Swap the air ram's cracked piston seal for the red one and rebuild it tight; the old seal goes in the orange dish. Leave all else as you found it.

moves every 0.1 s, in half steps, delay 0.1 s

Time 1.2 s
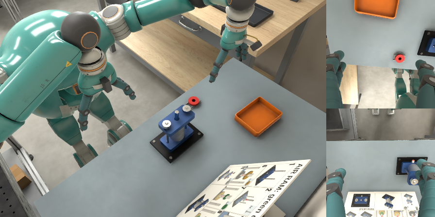C552 R457631347500600500572500570126t500425646i512574647m488574647e401607311 L544645398500600500428500430126t500575645i512426647m488426647e526619463

hold
B501502500
B503507499
B506515497
B509522496
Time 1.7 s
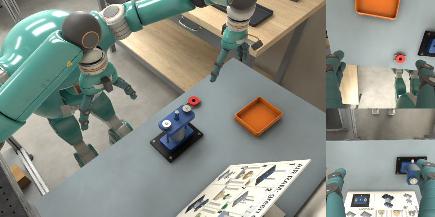C552 R459631348500600500572500569126t500425646i512574647m488574647e404607312 L546644399500600500428500431126t500575645i512426647m488426647e529619464

B511527495
B513530494
B514533493
B514533493
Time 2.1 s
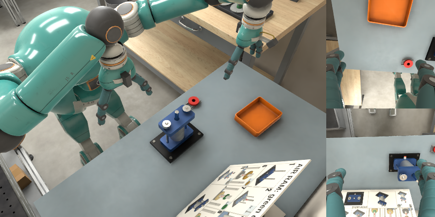C552 R471631352500600500573500568126t500425646i512574647m488574647e415607317 L559645401500600500427500432126t500575645i512426647m488426647e543619466

B513532494
B512528495
B510524496
B508518497
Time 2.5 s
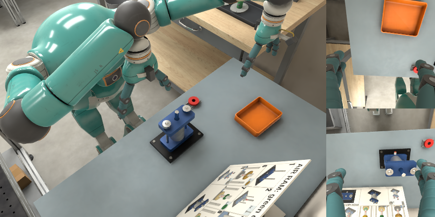C552 R483631355500600500574500567126t500425646i512574647m488574647e426607322 L571645403500600500426500433126t500575645i512426647m488426647e556619469

B505511498
hold
hold
hold
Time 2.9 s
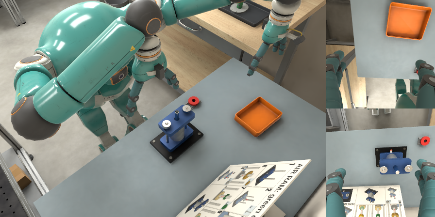C552 R485631356500600500574500567126t500425646i512574647m488574647e428607322 L574645404500600500426500433126t500575645i512426647m488426647e559619469

hold
hold
hold
hold
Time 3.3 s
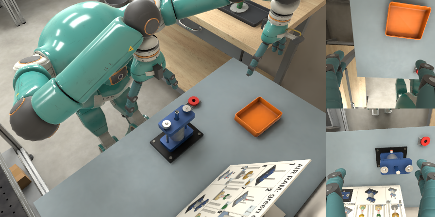C552 R485631356500600500574500567126t500425646i512574647m488574647e428607322 L574645404500600500426500433126t500575645i512426647m488426647e559619469

R498502499498492499500t500505500i500495500m500495500 L488498497497494501500t500495500i500505500m500505500
R498504499494484499500t500512500i500488500m500488500e491490500 L476498491495486502500t500488500i500512500m500512500e497492507
R494504499490476498500i500489500m500489500e480476504 L463498485492476503500t500488500i500512500m500512500e496486514
R492504498488468497500t500510499i500490499m500490499e473468505 L449496481488468503500t500490500i500511500m500511500e497488516
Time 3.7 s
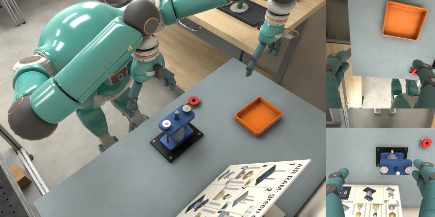C552 R485632356501600496567502574111t500435646i512563647m488563647e426604323 L569645402499600496433497426111t500565646i512437647m488437647e558618471

R492508498486464498500t500506499i500497499m500497499e471468504 L444494478487466505500t500494500i500504500m500504500
R492508498486464498500t500503500i500501500m500501500e471466506 L442496477487466505500t500499500i500499500m500499500
R493508497488464497500t500506502i500491501m500491501e471474504 L442496477487464505500t500494502i500508501m500508501
R493508497488464497500t500498500i500498500m500498500e480488500 L442496477485464504500t500502500i500502500m500502500
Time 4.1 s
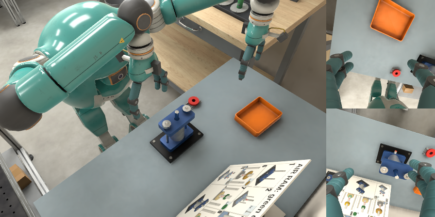C552 R483633355506599487544509589101t500441646i512559647m488559647e420598324 L556644397499599486454487412102t500560646i512441647m488441647e558617473

R493508497486464498500t500507501i500492501m500492501 L444496478486466507500t500494500i500505500m500505500
R493508497486464498500t500524499i500482500m500482500 L444498478486466507500t500476499i500517500m500517500
R491508496486464496500t500499499i500502499m500502499 L443498480487464505500t500497500i500502500m500502500
R491508496486464496500i500507499m500507499 L441496479487464505500t500507499i500494499m500494499
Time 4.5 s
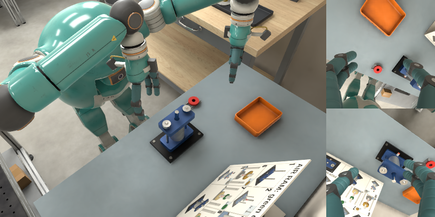C552 R482635354513597479519519596073t500455647i512546647m488546647e417599322 L544643392501597476479476405074t500545647i512453648m488453648e557616473

R493508497487464499500 L442496477487466505500i500489499m500489499
R493508497487466499500 L442498477487466505500
R493508497486464496500 L442498477487466505500
R492508498486464496500e477504492 L442498477487464505500
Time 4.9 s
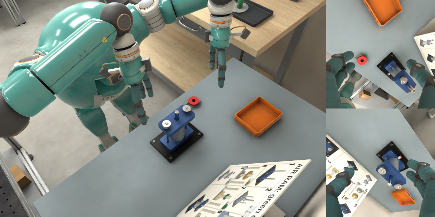C552 R480637353521594474493528596098t500442645i512557647m488557647e414601320 L531642387505594467505467406098t500558646i512443647m488443647e557614470

R491508496486464498500 L442496477487464505500e495480473
R493508497486464498500 L442496477487466505500
R491510496487464499500 L440498476487466505500
R491510496488464497500 L440500476487464505500
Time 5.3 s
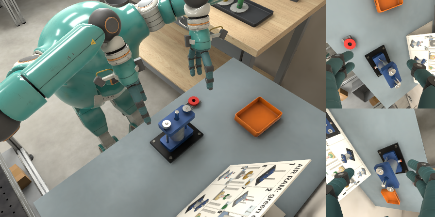C552 R479639352531591471468538587098t500441645i512557647m488557647e409602318 L519642382512591460530458414099t500558646i512443647m488443647e556610462

R491508496486464496500 L441498475487464505500
R494512499486466498500 L439502474487466505500
R504530506487466499500 L434520467487468505500
R517546515490468498500 L435538460489474504500e470484418
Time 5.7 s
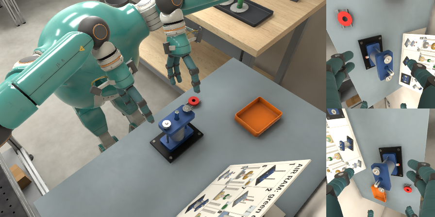C552 R478642353540587472448547571099t500441645i512557647m488557647e405606315 L505643376521587455552451430099t500558646i512443647m488443647e551605447

R522550519494480499500 L447544466494484504500e474492433
R520542518496492498500 L466536478496492503500
R514524513 L485522489
R505508504500500500500
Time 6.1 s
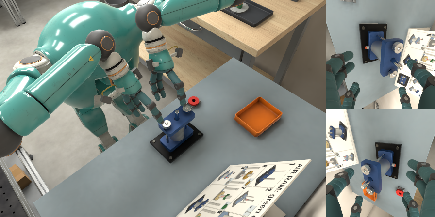C552 R482651356544586472442550564099t500441645i512557647m488557647e410610314 L497651370523586454558450436099t500558646i512443647m488443647e547604436

hold
hold
R500514500 L500516500
R501532498 L503532499
R506542496 L511542496
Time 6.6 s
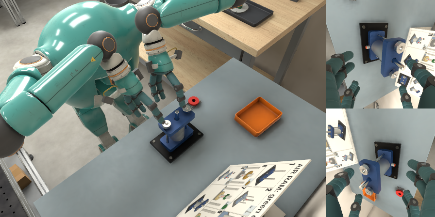C552 R482653356543586472442550564099t500441645i512557647m488557647e410612314 L497653370523586454558450436099t500558646i512443647m488443647e548606436

R515542496 L518542495
R522528499 L523528498
R526514506 L527516504
R526506515t500503501 L526508515t500496500
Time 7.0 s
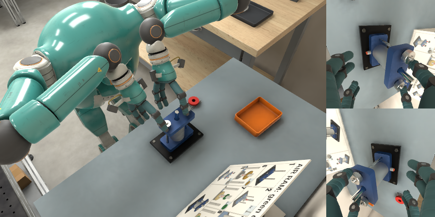C552 R485660355544585472443550565102t500438645i512557647m488557647e414615314 L501659369523585453557449436103t500562645i512443647m488443647e551611438

R522504524t500505501e528492511 L522504524t500495501
R511500529t500507502 L512502530t500493501
R498498532t500509502 L499500530t500492501
R486496531t500511502 L485496526t500491501
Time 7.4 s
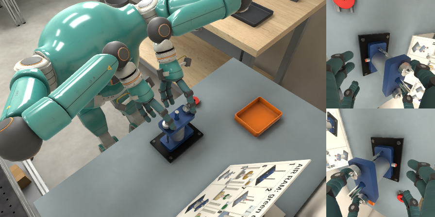C552 R489660359544586472443550565105t500435644i512557647m488557647e420613316 L505660373523586454558450436104t500563645i512443647m488443647e553611443

R474492523t500513502 L475490521t500491501e490480498
R461480508t500513502 L463476509t500491501
R456470490t500510501 L455466492
R470474464t500502500 L464470463
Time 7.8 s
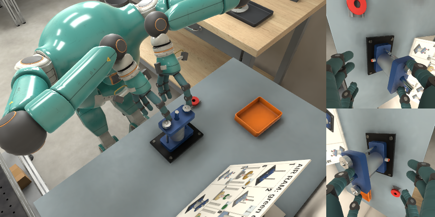C552 R485657363543586473441550563092t500448647i512557647m488557647e417611316 L501657377523586455560451437092t500552646i512443647m488443647e550607441

R491492449t500497499 L488492450t500504500
R511518463t500494499 L511520463t500505500
R521534488t500494499 L520536485t500505500
R524528500 L524528500t500504500
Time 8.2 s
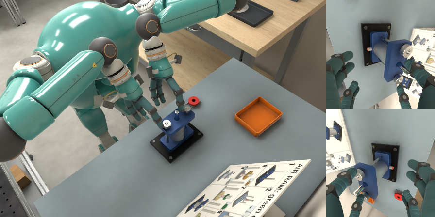C552 R483658355543586473442550564096t500444646i512557647m488557647e411614313 L498657369523586454558450435097t500556646i512443647m488443647e549609435

R526514506t500499500 L528514506
R528504515 L528506515
R523502526 L524504524t500496500
R512500532t500505501 L512500530
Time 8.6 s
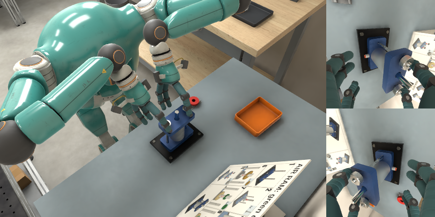C552 R488660356544586472443550565103t500437644i512557647m488557647e417615315 L503660370523586454557450435104t500563645i512443647m488443647e552611441

R498498532t500507502 L500498533t500493501
R485496528t500509502 L485496528500500500500t500493501e497484512
R474492523t500511502 L474490523t500492501e488480497
R462478511t500512502 L462476511t500492501
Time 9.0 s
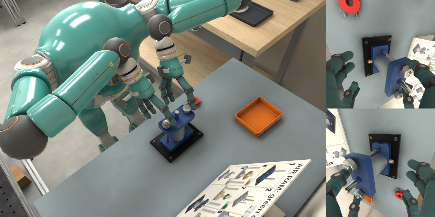C552 R489659362544586473442550564105t500435645i512557647m488557647e421613316 L504660376523586454558450436102t500562645i512443647m488443647e552609444

R454470494t500511501 L454464494t500493501
R466478464t500507501 L463470465
R488492450t500499500 L484492448t500503500
R510520465t500495499e476514489 L509520462t500505500
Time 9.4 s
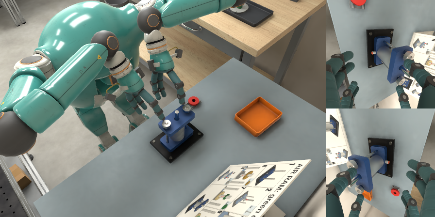C552 R481655358544586473442550564093t500447646i512557647m488557647e411612314 L497654372523586454558450436094t500553646i512443647m488443647e548606436

R521536488t500495499 L522534486
R524526500 L526526501
R526512506 L527514508t500501500
R528506515 L528508515
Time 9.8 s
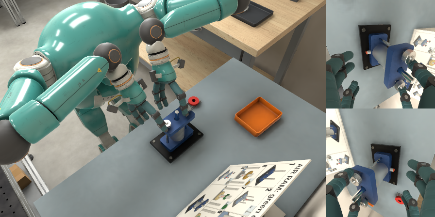C552 R485660355544586472443550565100t500440645i512557647m488557647e414615314 L500659368523585453557449435102t500561645i512443647m488443647e550610438

R523504526 L524504524t500496500
R512500535t500505501 L512502532t500494501e508494530
R499498535t500508502 L500500533t500493501
R484496530t500510502 L486496529t500492501
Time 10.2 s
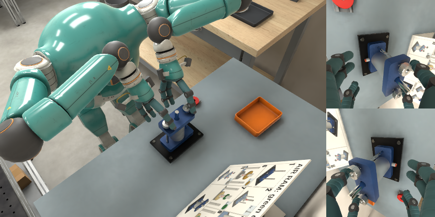C552 R490660359544586472443550565105t500435644i512557647m488557647e420614316 L505660373523586454557450436104t500563645i512443647m488443647e553610444

R474492523t500511502 L475490521t500491501
R463480509t500512502 L462474511t500492501
R455468492t500510501 L453464496t500493501
R468474465 L462470467t500497500
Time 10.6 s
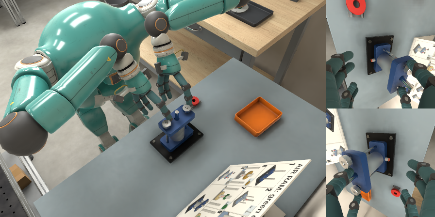C552 R485657364543586473441550563093t500447646i512557647m488557647e417611316 L501657378523586455559451436093t500553646i512443647m488443647e550606441

R489490448t500499500 L486488449t500503500
R504502464t500495499 L503500466t500505500
Rt500494499 L503500488t500505500
hold
